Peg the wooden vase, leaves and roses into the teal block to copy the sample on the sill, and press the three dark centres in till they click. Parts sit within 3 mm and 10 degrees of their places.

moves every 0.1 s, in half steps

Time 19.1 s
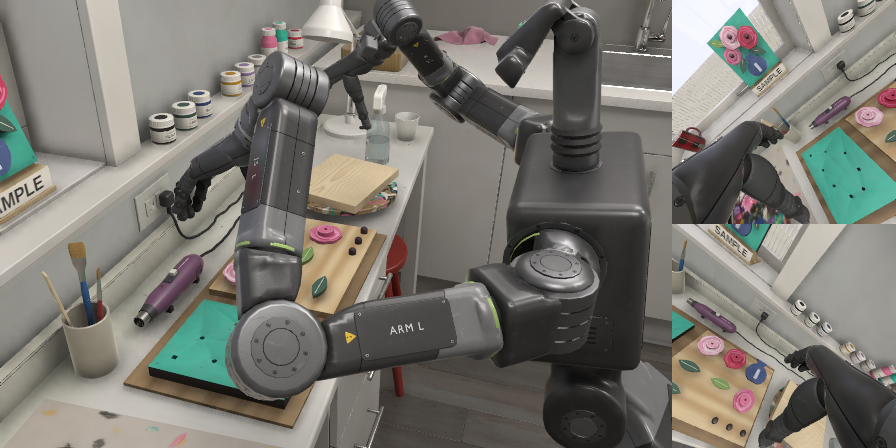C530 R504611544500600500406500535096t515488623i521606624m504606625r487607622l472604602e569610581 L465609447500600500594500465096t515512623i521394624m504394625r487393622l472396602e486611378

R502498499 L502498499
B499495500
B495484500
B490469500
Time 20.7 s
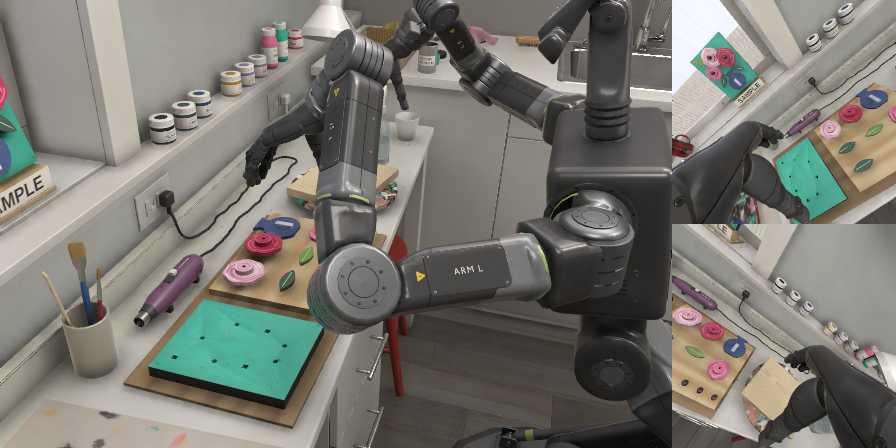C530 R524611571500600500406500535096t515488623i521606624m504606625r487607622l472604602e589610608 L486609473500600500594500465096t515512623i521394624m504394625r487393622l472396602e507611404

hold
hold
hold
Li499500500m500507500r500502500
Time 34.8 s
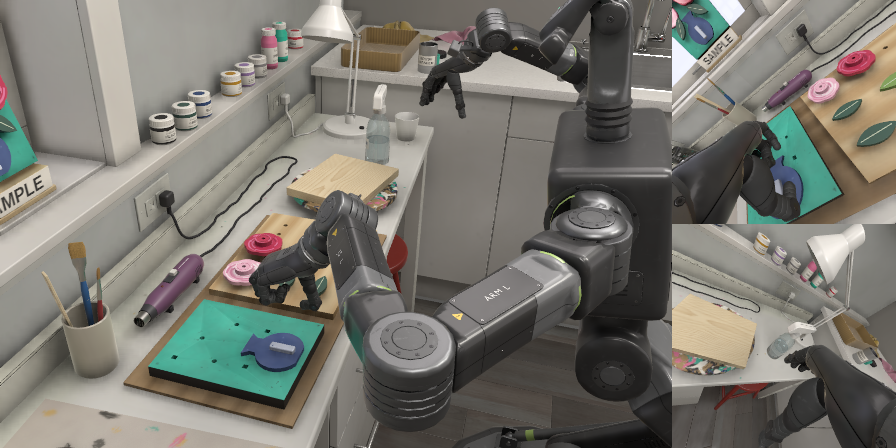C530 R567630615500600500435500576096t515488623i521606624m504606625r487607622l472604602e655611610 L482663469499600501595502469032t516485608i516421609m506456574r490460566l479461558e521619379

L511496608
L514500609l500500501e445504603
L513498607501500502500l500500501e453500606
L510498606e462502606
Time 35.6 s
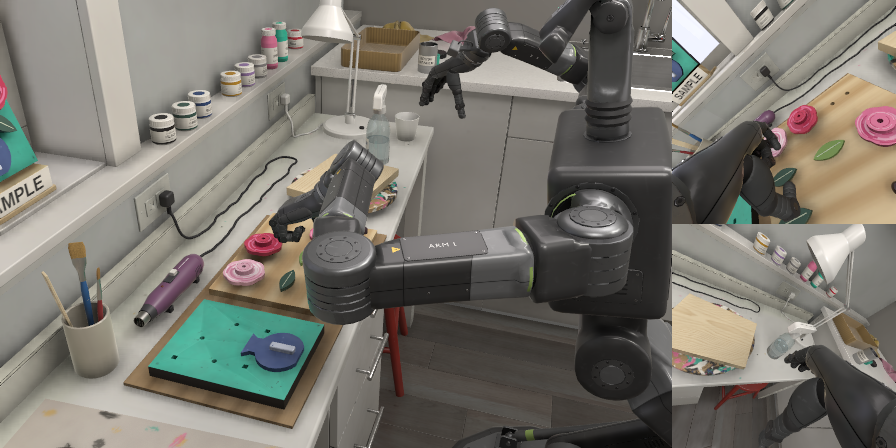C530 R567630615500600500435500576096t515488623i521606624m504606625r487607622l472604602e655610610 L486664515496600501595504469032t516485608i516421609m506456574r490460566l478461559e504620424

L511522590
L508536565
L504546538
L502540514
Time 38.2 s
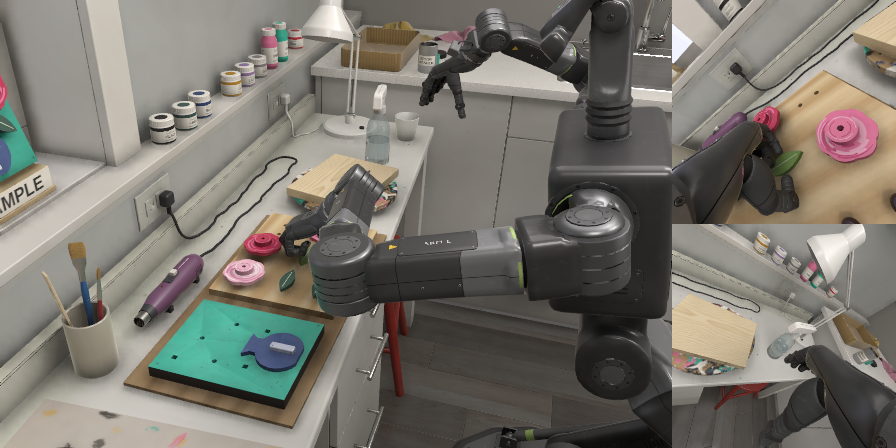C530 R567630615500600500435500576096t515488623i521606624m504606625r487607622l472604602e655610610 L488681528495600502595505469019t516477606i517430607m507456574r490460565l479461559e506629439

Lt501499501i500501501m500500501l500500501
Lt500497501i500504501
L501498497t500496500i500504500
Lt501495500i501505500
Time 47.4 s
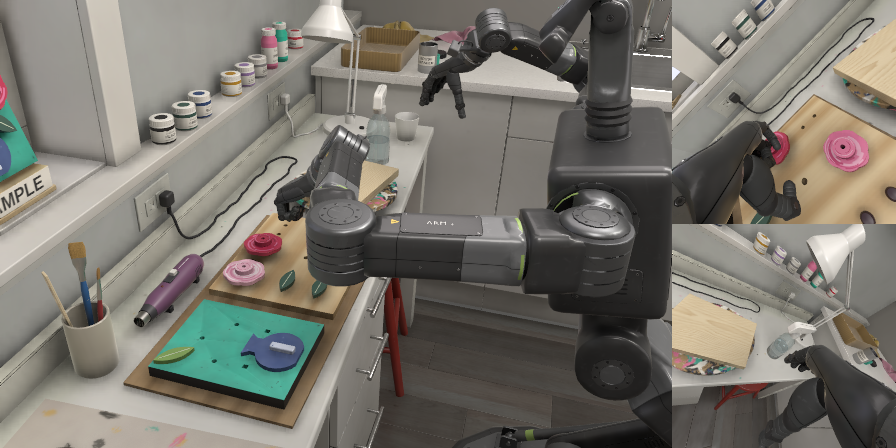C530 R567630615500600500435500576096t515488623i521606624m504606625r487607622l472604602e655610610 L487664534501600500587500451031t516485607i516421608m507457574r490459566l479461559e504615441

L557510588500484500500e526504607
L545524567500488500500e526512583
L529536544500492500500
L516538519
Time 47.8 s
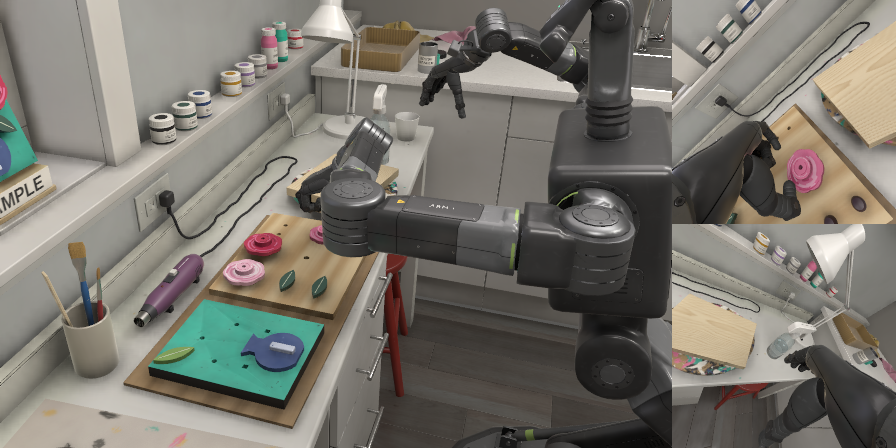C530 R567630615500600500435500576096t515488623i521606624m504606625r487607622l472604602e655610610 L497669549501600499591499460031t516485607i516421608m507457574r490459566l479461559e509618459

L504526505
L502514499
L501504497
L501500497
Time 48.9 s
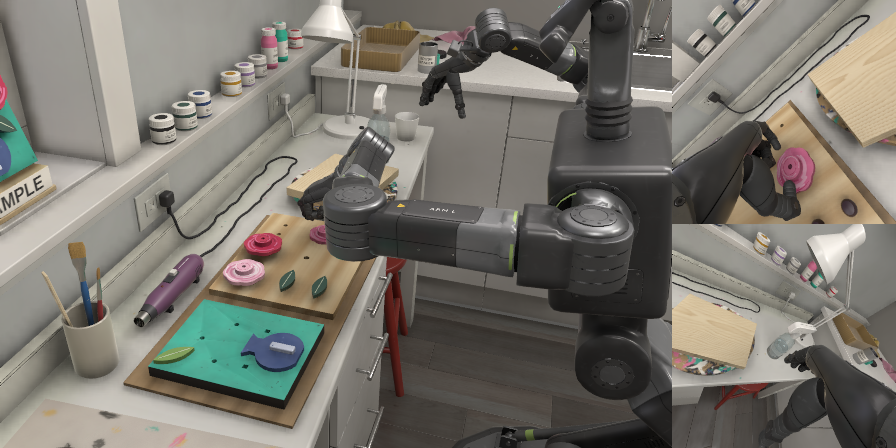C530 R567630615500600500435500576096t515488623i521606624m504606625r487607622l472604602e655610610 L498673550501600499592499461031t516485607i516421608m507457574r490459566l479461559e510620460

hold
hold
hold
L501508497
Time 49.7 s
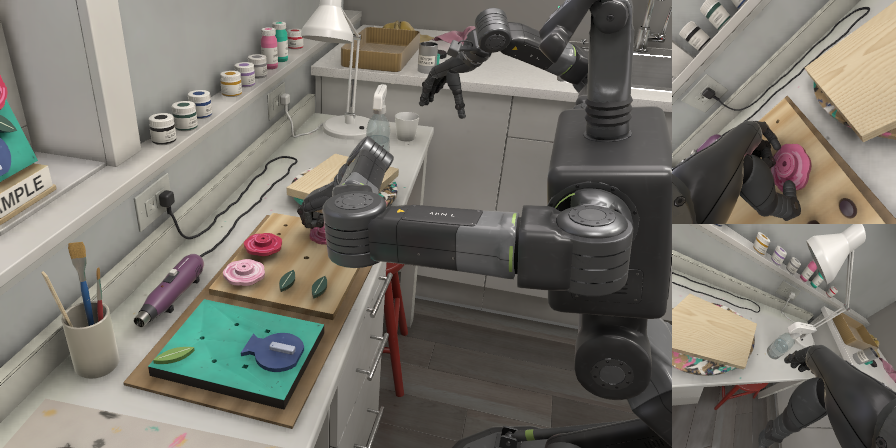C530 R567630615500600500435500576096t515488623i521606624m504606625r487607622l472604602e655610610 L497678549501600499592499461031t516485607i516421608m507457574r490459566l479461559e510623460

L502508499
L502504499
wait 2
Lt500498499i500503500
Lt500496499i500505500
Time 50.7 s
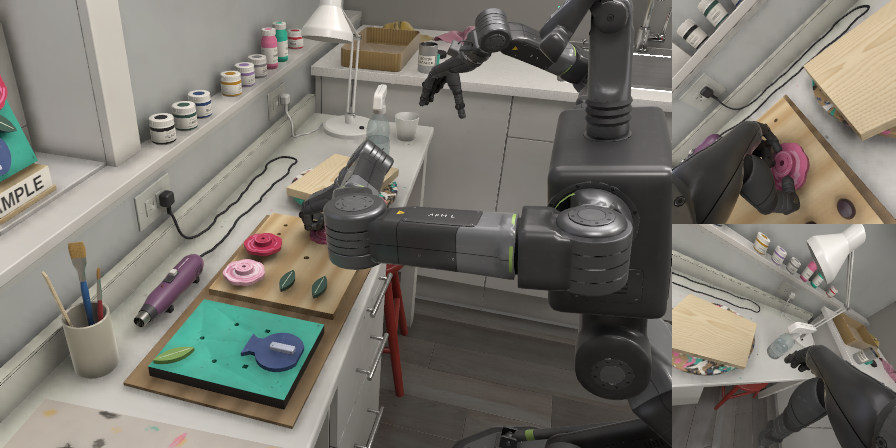C530 R567630615500600500435500576096t515488623i521606624m504606625r487607622l472604602e655610610 L497679549501600499592499461021t517479607i517429608m507457574r490459566l479461559e510624460

Lt500498500i500505500
Lt499502500i500501500
Lt499498499i500504498m500500498r500500499l500500499
Lt500493498i501507497m500500497r500500497l500500497
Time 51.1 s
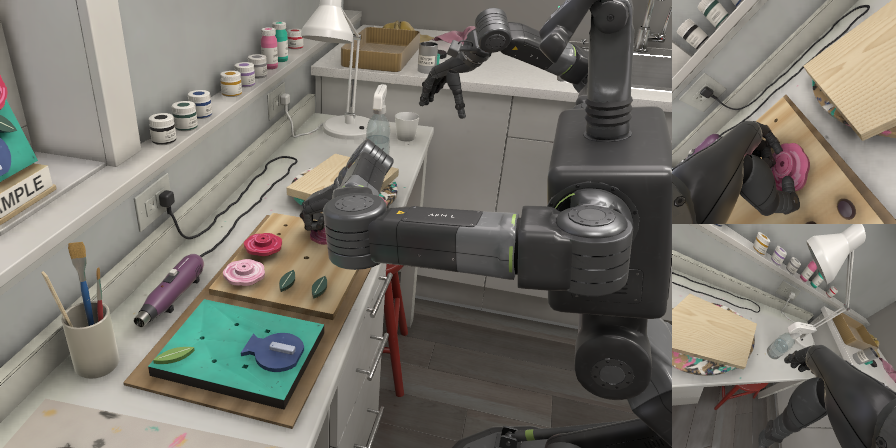C530 R567630615500600500435500576096t515488623i521606624m504606625r487607622l472604602e655610610 L497679549501600500592499461020t516479607i517431608m507457574r490459566l479461559e510624460

Lt500494498m500500497l501500497
Lt501494498i501507498m500500497r500500497
L501492497i501508498m500500497r500500497l501499498
L501482497m500500497l501500498
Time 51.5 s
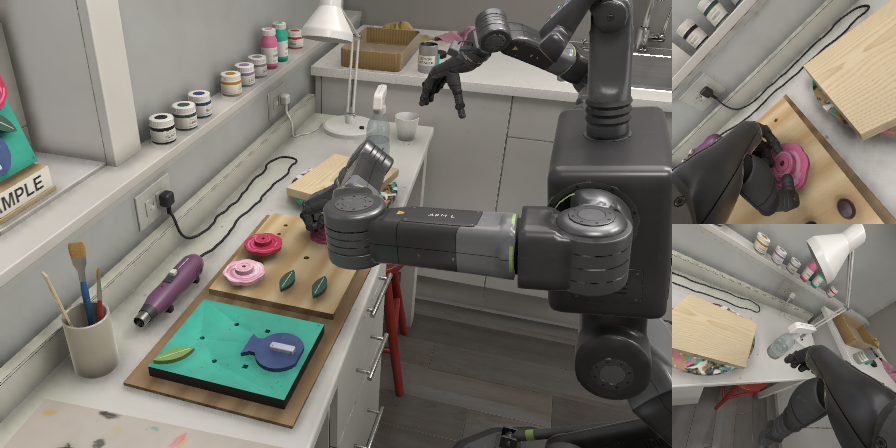C530 R567630615500600500435500576096t515488623i521606624m504606625r487607622l472604602e655610610 L497679549501600499592499461018t517477606i517431608m507457570r490459562l479461556e510624460

L501464497t500494498m500500497r500500497l500500498e496476502
L499450494m500500497l500500498
L492442477t500493498i502510496m500500497r500499497l500500498
L481442456m500500497l500499498
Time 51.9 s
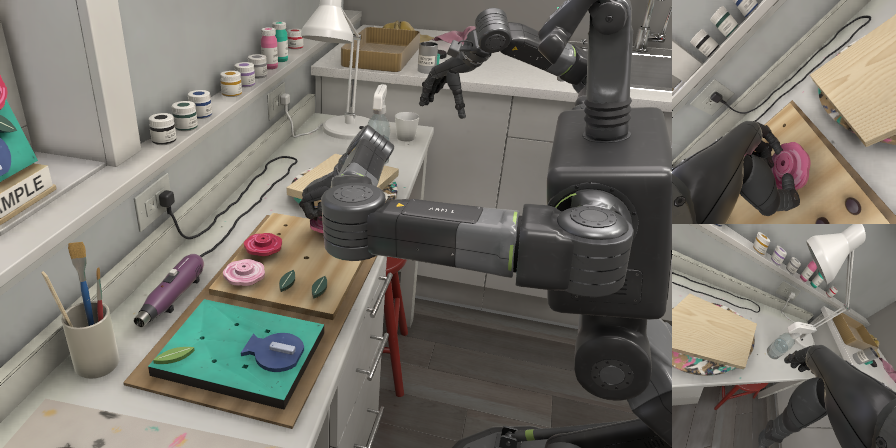C530 R567630615500600500435500576096t515488623i521606624m504606625r487607622l472604602e655611610 L497672549501600500592499461017t518476606i517432608m507457566r490460559l479460554e509619458

L471456430t499493498r500499498
L463474411m500499498r500499498l500499499e479486417
L459490404t499491497i502511496l500499499e481492407
L458496401m500499499r500499499e486496405
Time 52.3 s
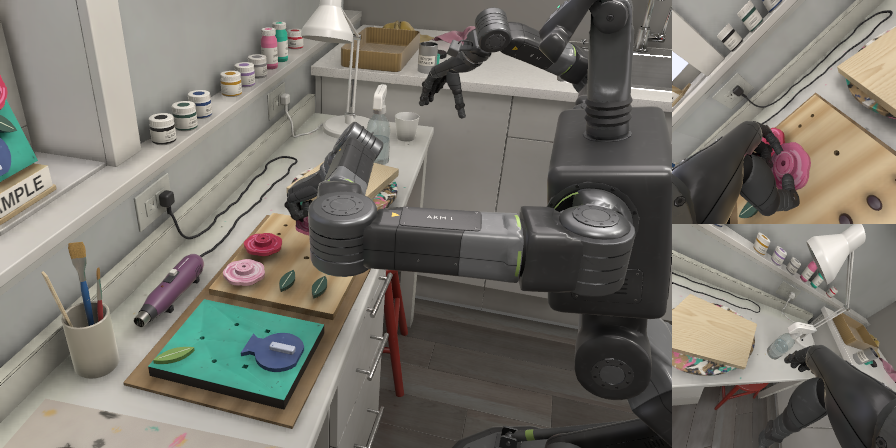C530 R567630615500600500434500576096t515488623i521606624m504606625r487607622l472604602e655610610 L489664531501600500592499461018t517476607i517432608m507456563r490458556l478459551e504615441

R502498499 L458500402i502511495r499499499l500499499e492500404
L458496401e499498403
L458498401e506500404
L458498401e511500406
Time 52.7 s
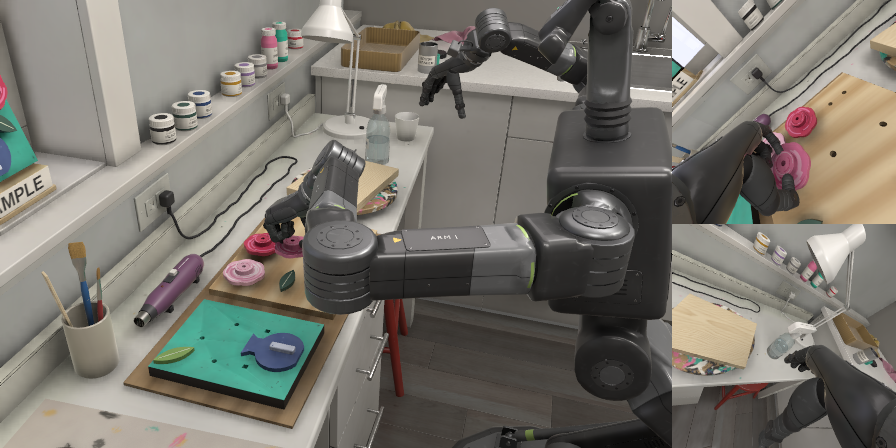C530 R567630615500600500434500576096t515488623i521606624m504606625r487607622l472604602e655611610 L480664510501600500592499461018t517476607i518432608m507455563r489457556l478458551e504615420

L458496402e516500408
L458498402e521500413
L458498401e526500415
L458500401e530500417
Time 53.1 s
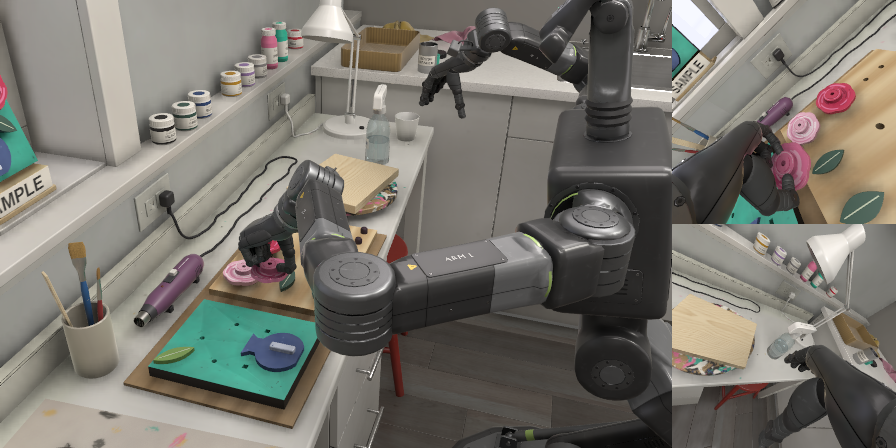C530 R567630615500600500434500576096t515488623i521606624m504606625r487607622l472604602e655610610 L471664490501600500592499460018t517476607i518432608m507455563r489457556l478458551e508615402

L459500400e532500423
L458498402e534498431
L458496401e537498434
L458498402e538498440
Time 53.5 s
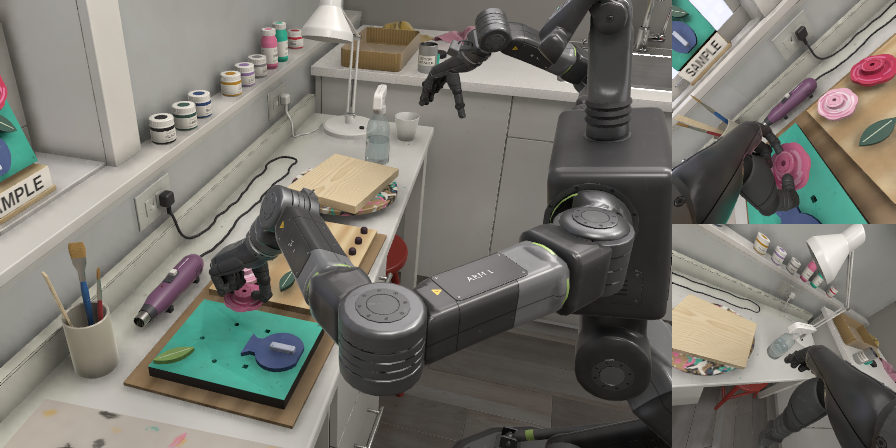C530 R567630615500600500435500576096t515488623i521606624m504606625r487607622l472604602e655610610 L462664469501600500592499461018t517476607i518432608m507455563r489457556l478458551e515615386

L459504404
L462510410
L472522431
L480530454
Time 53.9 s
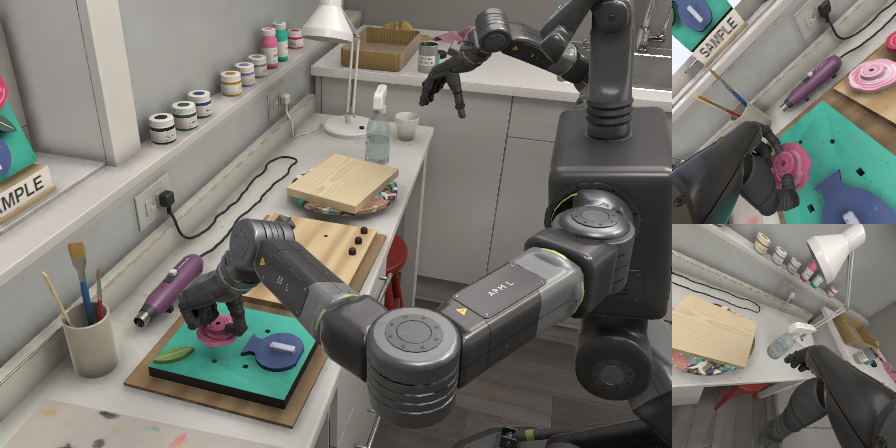C530 R567630615500600500434500576096t515488623i521606624m504606625r487607622l472604602e655610610 L454667451501600500592499461018t517476607i518432608m507455563r489457556l478458551e522616377

L492530477
L498524490
L501514497
hold
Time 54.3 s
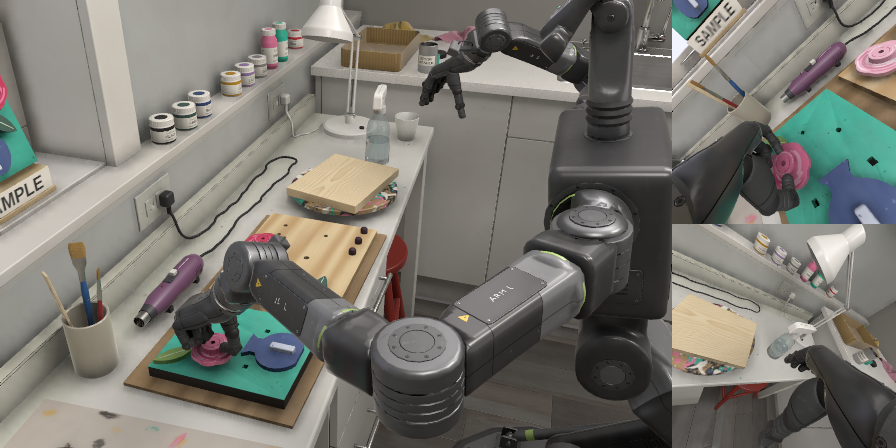C530 R567630615500600500435500576096t515488623i521606624m504606625r487607622l472604602e655610610 L453672448501600500592499461018t517476607i518432608m507455563r489457556l478458551e523618376

hold
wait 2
L500498500
L501498502
hold
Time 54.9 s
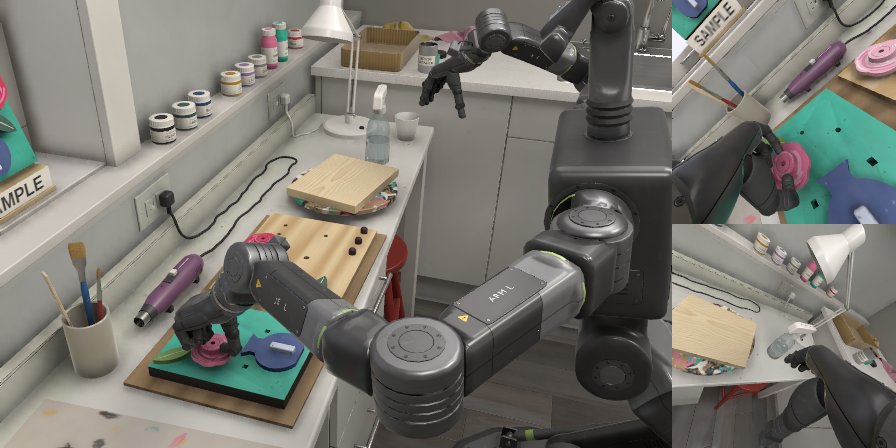C530 R567630615500600500435500576096t515488623i521606624m504606625r487607622l472604602e655610610 L453673448501600500592499461018t517476607i518432608m507455563r489457556l478458551e523618376

hold
hold
L502500499501504502500
L499500498498508501500
L498502496498512501500
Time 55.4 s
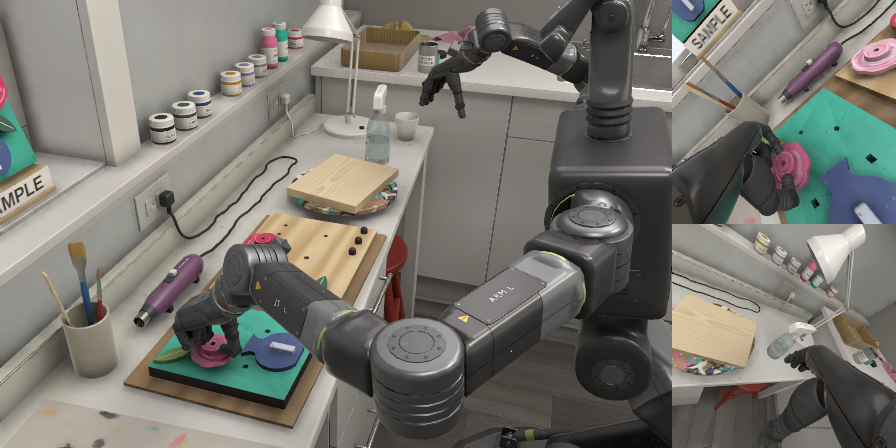C530 R567630615500600500435500576096t515488623i521606624m504606625r487607622l472604602e655610610 L453673448501600499591499458018t517476607i518432608m507455563r489457556l478458551e523618376

L499500498498514501500
L501502497498510501500
L501502497500506500500
L501504497
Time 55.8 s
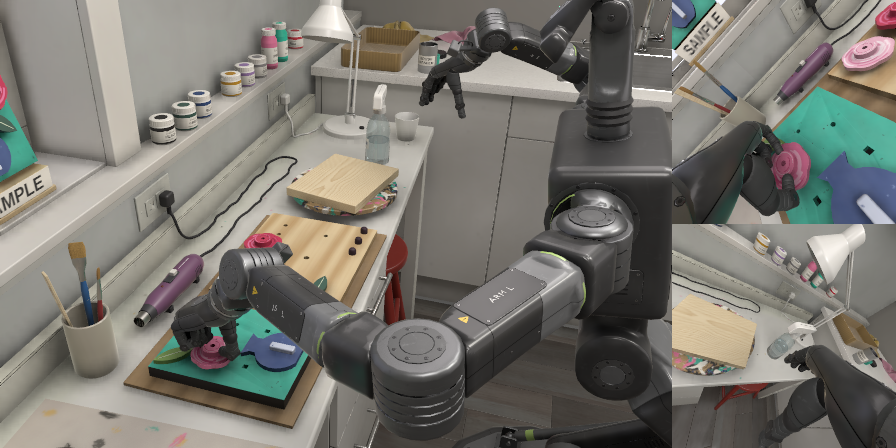C530 R567630615500600500435500576096t515488623i521606624m504606625r487607622l472604602e655610610 L453674448500600498587499451018t517476607i518432608m507455563r489457556l478458551e523618376

L499502498
L500502500
L502502499
L502498499
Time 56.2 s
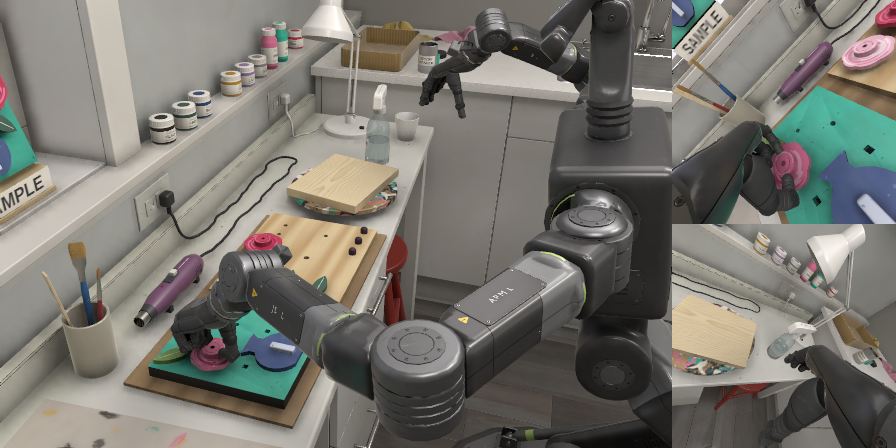C530 R567630615500600500435500576096t515488623i521606624m504606625r487607622l472604602e655610610 L452675448500600498587499451018t517476607i518432608m507455563r489457556l478458551e523619376

hold
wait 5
L502500499
L502502499
L502504499
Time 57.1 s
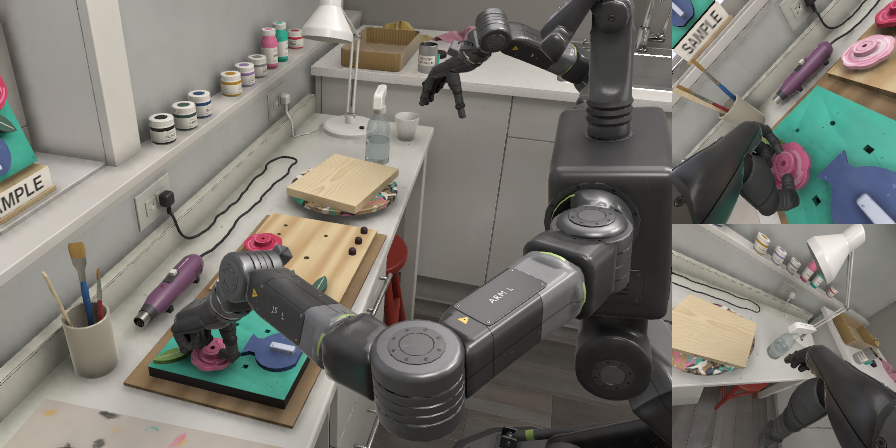C530 R567630615500600500435500576096t515488623i521606624m504606625r487607622l472604602e655610610 L452675448500600498587499451018t517476607i518432608m507455563r489457556l478458551e523619376

L502506499
L502504499
L502504499
hold
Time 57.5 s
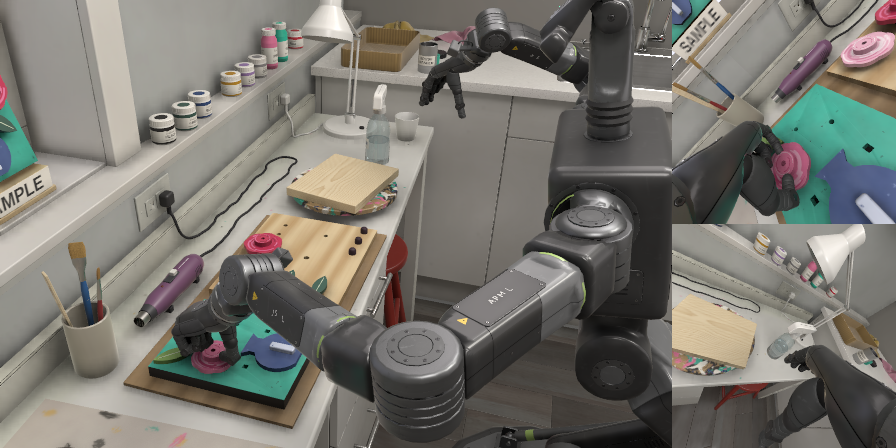C530 R567630615500600500435500576096t515488623i521606624m504606625r487607622l472604602e655610610 L453676448500600498587499451018t517476607i518432608m507455563r489457556l478458551e523619376

hold
hold
L502502499t500494498i501508497
L502506499t500498499i500503499
Lt500501500i500499500
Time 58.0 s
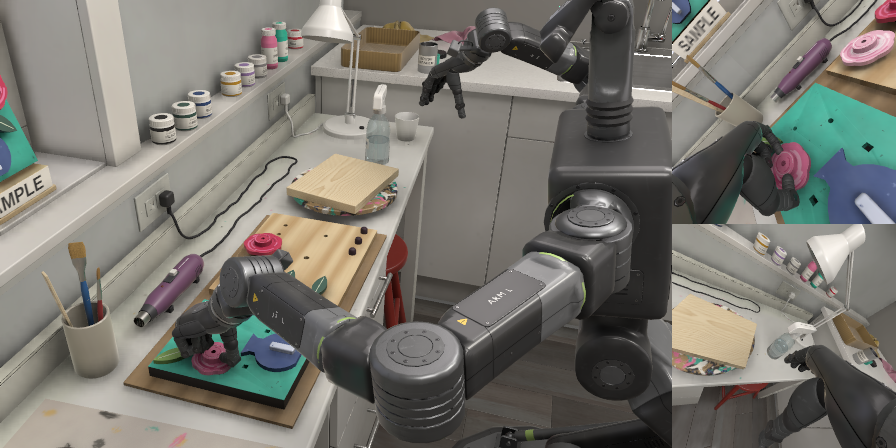C530 R567630615500600500435500576096t515488623i521606624m504606625r487607622l472604602e655610610 L453677448500600498587499451018t517476607i518432608m507455563r489457556l478458551e523620376

Lt500502500
Lt499503500i500498500
Lt500503500i500498500
L500494500t499506500i499492499m500501502r500501502l500501501
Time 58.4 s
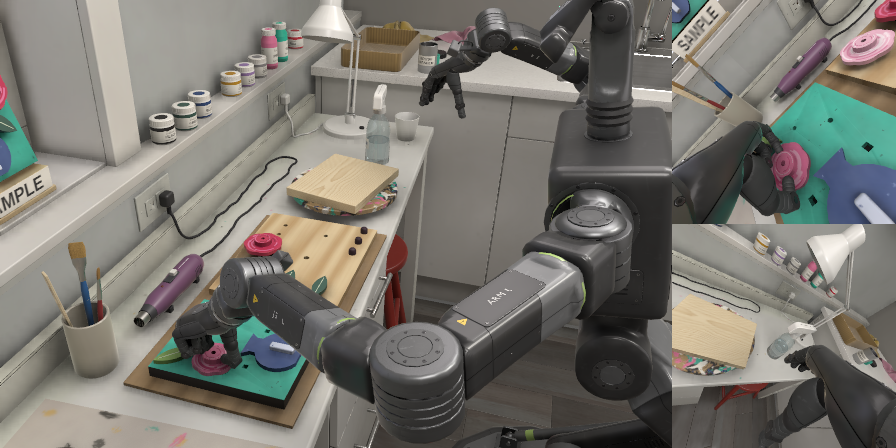C530 R567630615500600500435500576096t515488623i521606624m504606625r487607622l472604602e655610610 L453677448500600498587499451022t517479607i518430608m507455563r489457556l478458551e523620376

L500488500t499505500i499490499m500501506r500501504l500502504
L502476499i498493499m500502507r501503504l501503504
L503464501i499498500m500500506r500501505l501501505
L508450512i500501500m500500505
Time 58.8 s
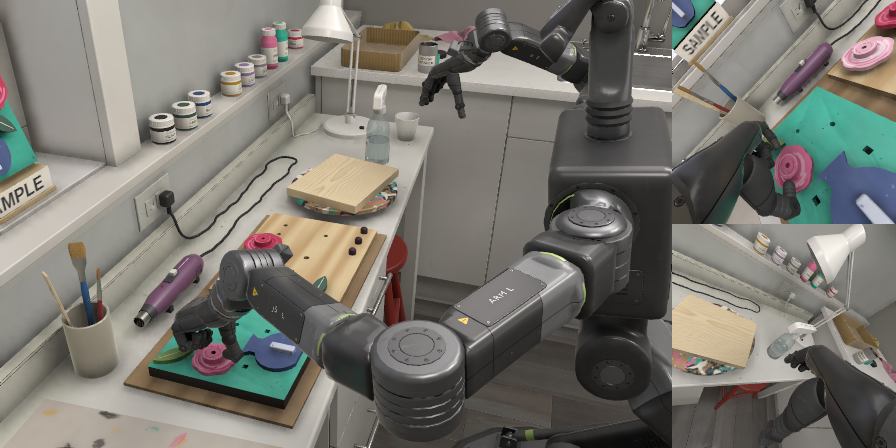C530 R567630615500600500435500576096t515488623i521606624m504606625r487607622l472604602e655610610 L453673448500600498587499451030t516484607i516421607m507457570r490460561l478461555e523619376

L515444528500498500500r500500503l501500503
L527452553500494500500i500501500m499500503r500500502l501501502
L538468575500492500500r500500502l500500502
L544486588500492500500r500500502e465492547
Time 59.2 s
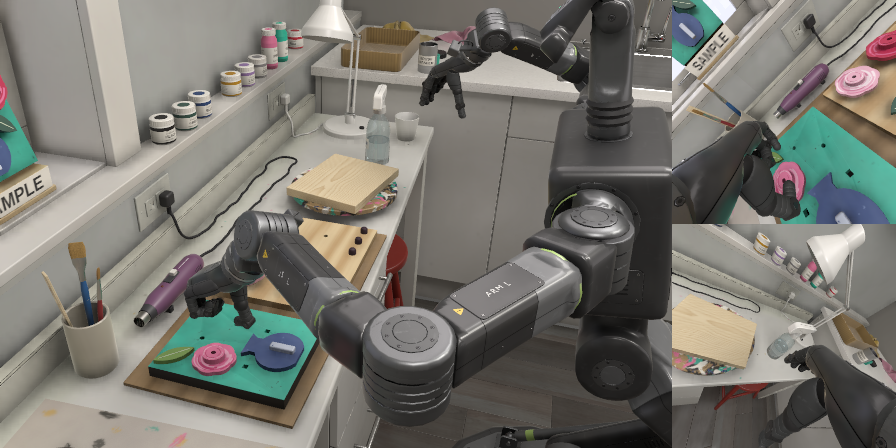C530 R567630615500600500435500576096t515488623i521606624m504606625r487607622l472604602e655610610 L457664457500600499589499454030t516484607i516422607m506457574r490460564l479461558e520617380

L548494592499492498500r500500502l500500501
L548498592499490498500
L548498592502490499500
L549498594502490499500
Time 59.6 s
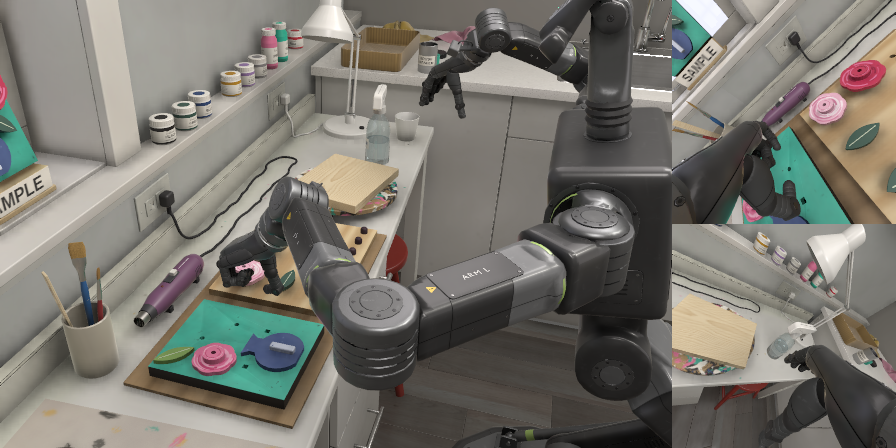C530 R567630615500600500435500576096t515488623i521606624m504606625r487607622l472604602e655610610 L468663479501600499592498461030t516484607i516422607m506457574r490460566l478461559e512616393

L548500592502490499500e468498582
L547506591500492500500e471498584
L542514580500492500500e478506579
L533530560500494500500e485518562
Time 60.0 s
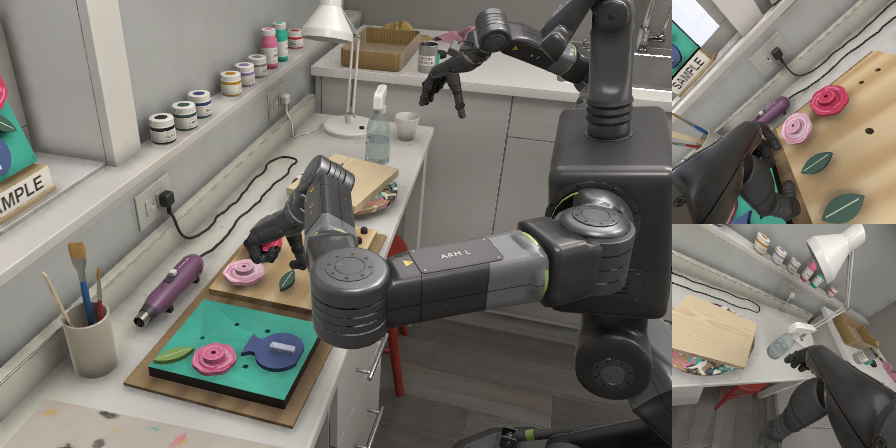C530 R567630615500600500435500576096t515488623i521606624m504606625r487607622l472604602e655610610 L477665498502600499594498467030t516484607i516422607m506457574r490460566l478461559e506617410

L519540535502496499500e493522541
L509538514
L504526503
L502512499501500502500
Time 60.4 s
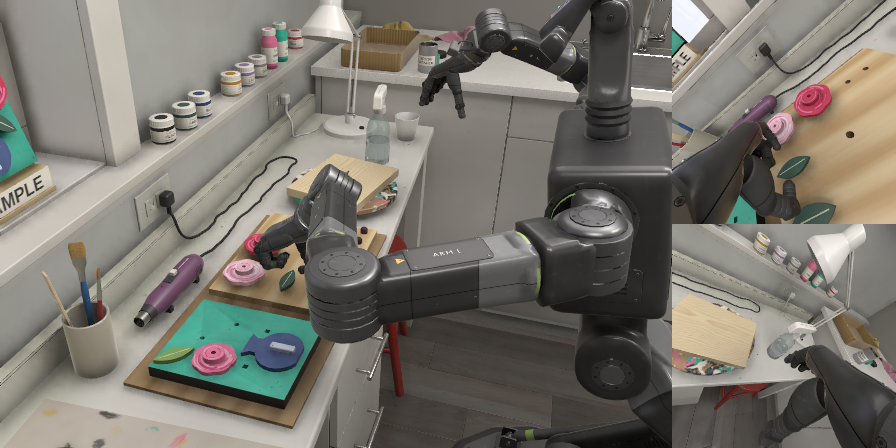C530 R567630615500600500435500576096t515488623i521606624m504606625r487607622l472604602e655610610 L480673503502600499595498469030t516484607i516422607m506457574r490460566l478461559e505621415

hold
hold
L501498497
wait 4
L500498496
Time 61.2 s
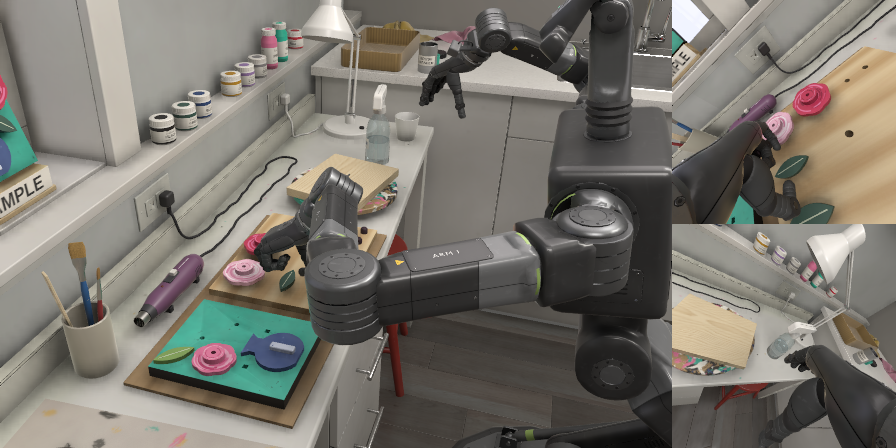C530 R567630615500600500435500576096t515488623i521606624m504606625r487607622l472604602e655610610 L480673503501600499595499469030t516484607i516422607m506457574r490460566l478461559e505621415

hold
hold
hold
L501510497t501495499i501505500
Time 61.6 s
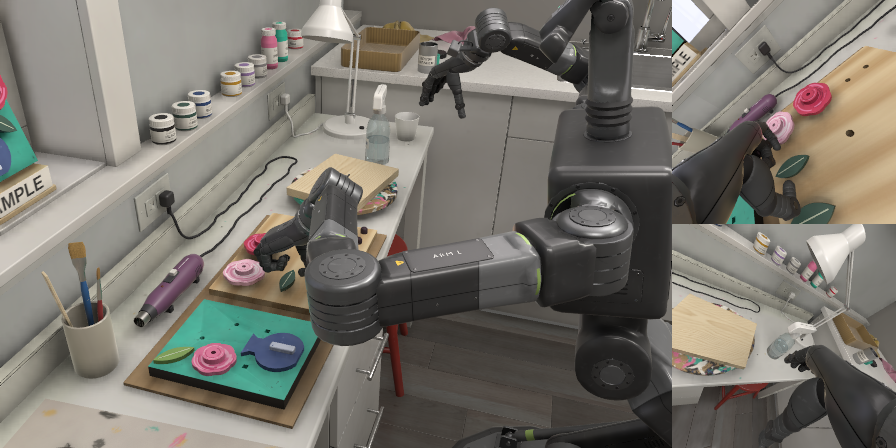C530 R567630615500600500435500576096t515488623i521606624m504606625r487607622l472604602e655610610 L479673503501600500595499469030t516484607i516422607m506457574r490460566l478461559e505621415

L501522497
L501524497i501505500
L501518497t500499500i500501500
L501514497t500498500i500502499m500500499r500500499
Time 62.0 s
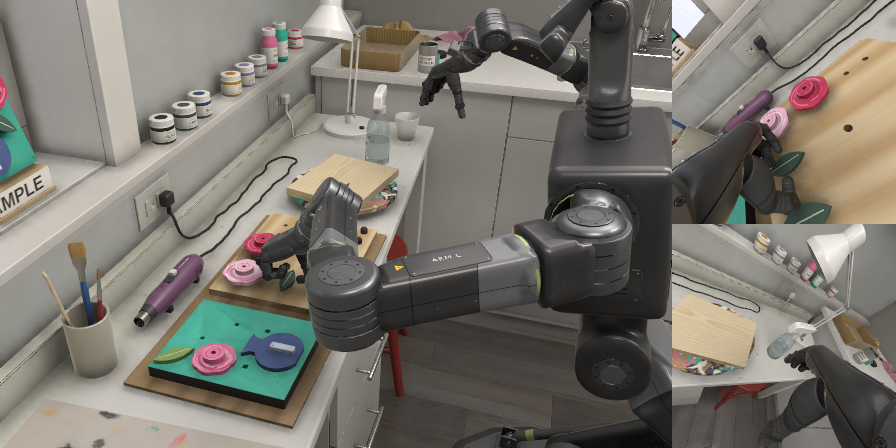C530 R567630615500600500435500576096t515488623i521606624m504606625r487607622l472604602e655610610 L479678503501600499595498469022t517480606i517428607m506457574r490460566l478461559e505624415

L502510499t500500501i500501500m501500500r500500501
L502506499t500501500r500500501
L501504497t500496499i500505499m500500499r500500499l500499499
Lt501492498i501509498m500500497r500500497l501500497
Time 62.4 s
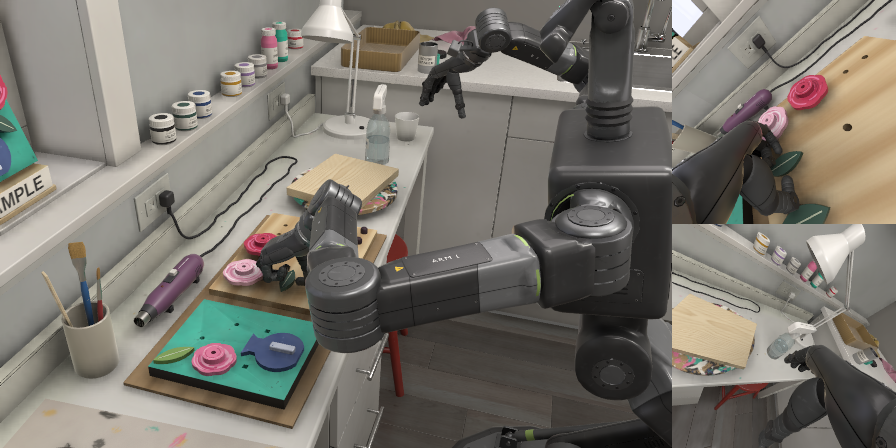C530 R567630615500600500435500576096t515488623i521606624m504606625r487607622l472604602e655610610 L479679503502600499595498468018t516477606i517431607m506457573r490460565l478461559e505624415

Ll501499497
Lt500502501i499496501m500500502r500500501l500500501
Li499493502l500500502
Lt500501501i500502501m500499502
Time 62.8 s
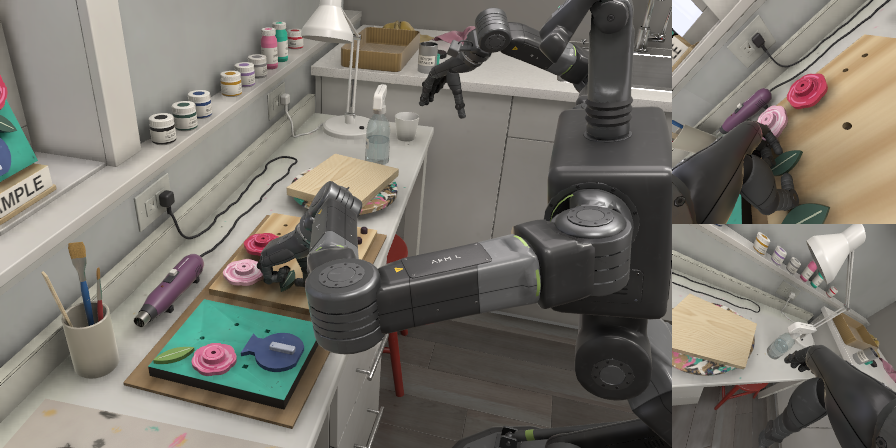C530 R567630615500600500435500576096t515488623i521606624m504606625r487607622l472604602e655610610 L479680503501600499595498469018t516476606i517430608m506457574r490460565l479461559e505625415

Lt500496499i501509498m500500497r500499498l500500499
Lt501492497i502512496r500500497l501500497
Lt501492498i501508497m500500497r500500497
L502496499i501507498m500500497r500500497l501499498
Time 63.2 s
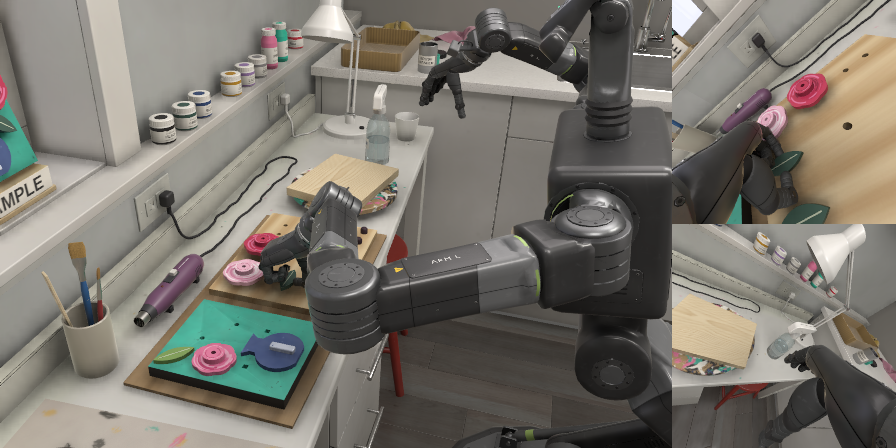C530 R567630615500600500435500576096t515488623i521606624m504606625r487607622l472604602e655610610 L479680503501600499595498469011t517473606i518437606m506457571r490460562l479461556e505625415

Lt501493498m500500497r500500497l501499498
Lt501492497i502508497m500500497l500500498
Li502509496m500500497r500500497l500500498
Lm500500497l500500498
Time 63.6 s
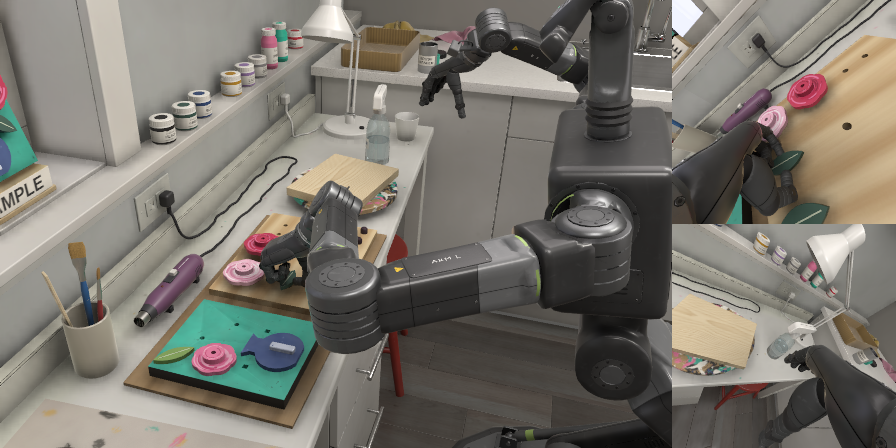C530 R567630615500600500435500576096t515488623i521606624m504606625r487607622l472604602e655610610 L479680503501600499595499469010t517472606i518436608m506457567r490460560l479460554e505625415

hold
Lm500499497r500499498l500499498
hold
L501496497
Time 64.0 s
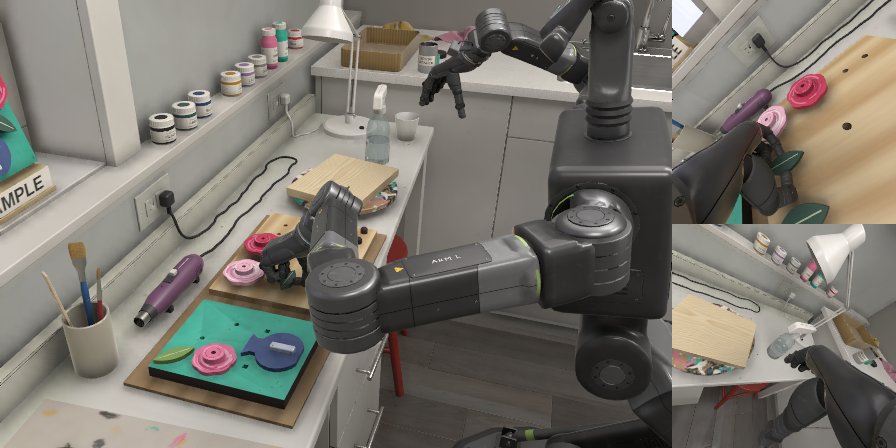C530 R567630615500600500435500576096t515488623i521606624m504606625r487607622l472604602e655610610 L479680503501600499595499469011t517471606i518436608m506456563r490459557l478459551e505625415

L501490497m500499499r499499499l500499499
L501476497
L501458497
L498446486500496500500r500499499e498468492
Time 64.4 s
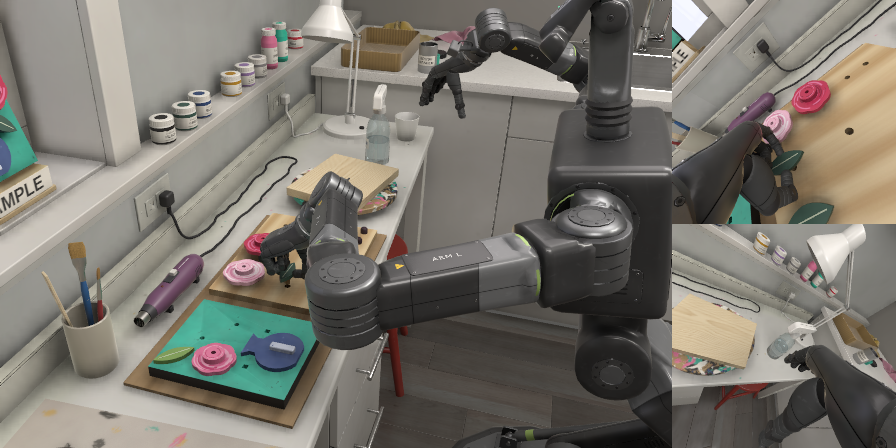C530 R567630615500600500435500576096t515488623i521606624m504606625r487607622l472604602e655610610 L479675503501600500595499469011t518471606i518436608m506455563r490458556l478458551e505623415

L493440466500488500500e501464479
L488450442500480500500e506472462
L482468420500472500500e511484448
L481482407499466498500e516492444
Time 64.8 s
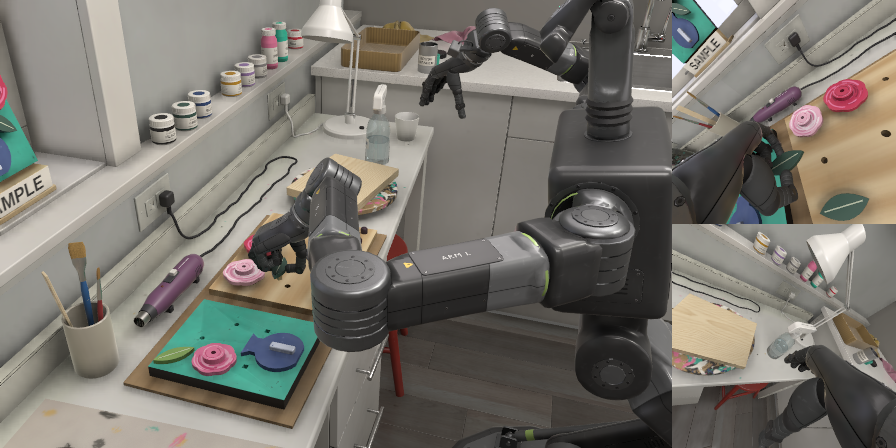C530 R567630615500600500435500576096t515488623i521606624m504606625r487607622l472604602e655610610 L477665492501600500598499482011t518471606i518436608m506455563r490457556l478458551e507617407

L480492406499462498500e517496443
L481498407500462500500e519498447
L482500411500464500500e520500453
L480498410500464500500e522498452
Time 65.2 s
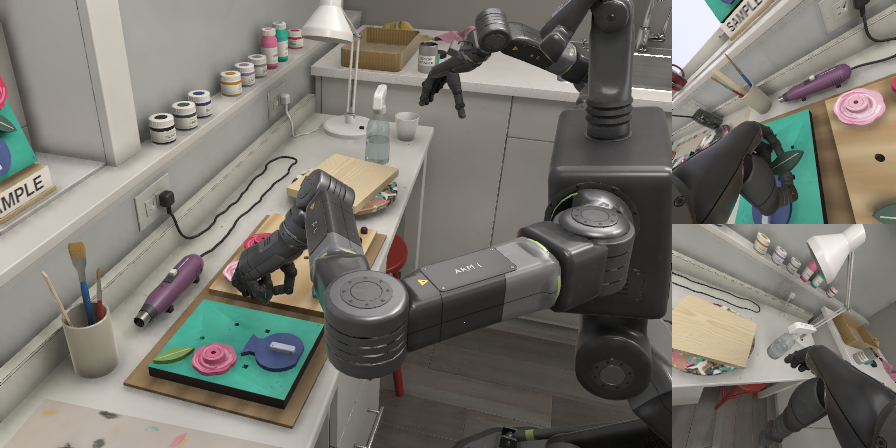C530 R567630615500600500434500576096t515488623i521606624m504606625r487607622l472604602e655610610 L472664470502600501599498512011t518471606i518436608m506455563r490457556l478458551e511617396

L479498408500464500500e523498454
L481502407497464499500e523500456
L481506407500464500500e526500457
L483518417500470500500
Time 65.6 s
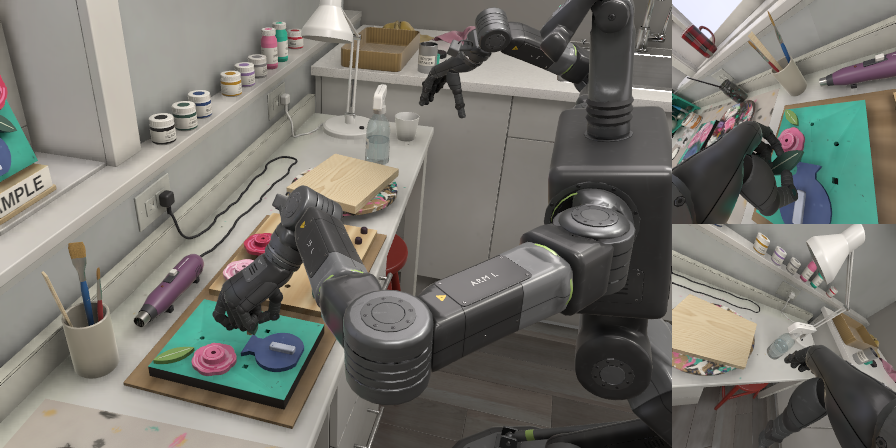C530 R567630615500600500434500576096t515488623i521606624m504606625r487607622l472604602e656610610 L468666451502600501593498537011t518471606i518436608m506455563r490457556l478458551e516616386

L487530440500478500500
L492532464498486501500
L498528486
L501518497
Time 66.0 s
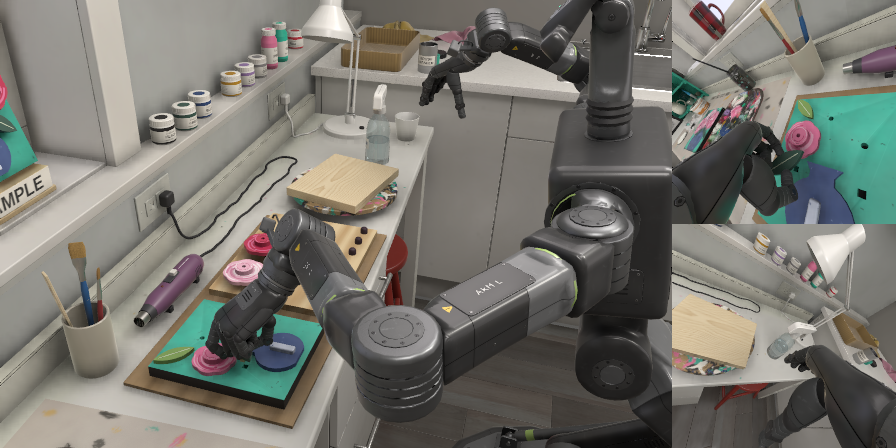C530 R567630615500600500435500576096t515488623i521606624m504606625r487607622l472604602e656610610 L466672445501600501589498545011t518471606i518436608m506455563r490457556l478458551e519619382

L502510499
hold
hold
hold
L502500499504500498500
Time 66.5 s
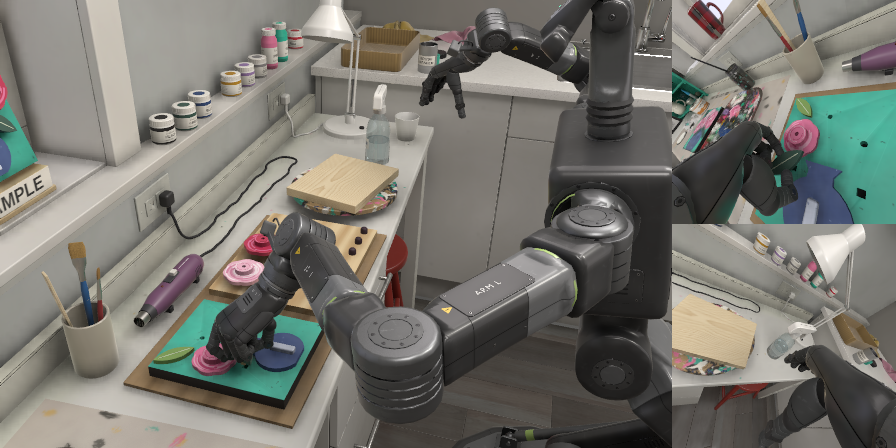C530 R567630615500600500435500576096t515488623i521606624m504606625r487607622l472604602e656610610 L466673445501600501589498545011t518471606i518436608m506455563r490457556l478458551e519619382

L503502496512498497500
L503504496513498499500
L501504497
L502504499
